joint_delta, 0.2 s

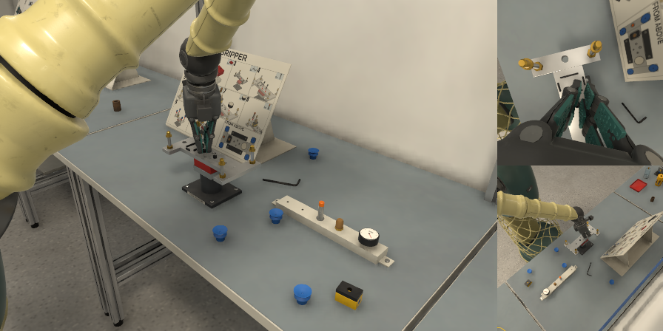R joints 131 25 35 116 -69 -36 23, 690 -83 127, 15 15 -98, 68 -73 0, 9. Torso joints 643. Camera -61 -647 576, 76 44 -48, 50 -87 -1

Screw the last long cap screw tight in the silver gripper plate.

R538436446506507539738491
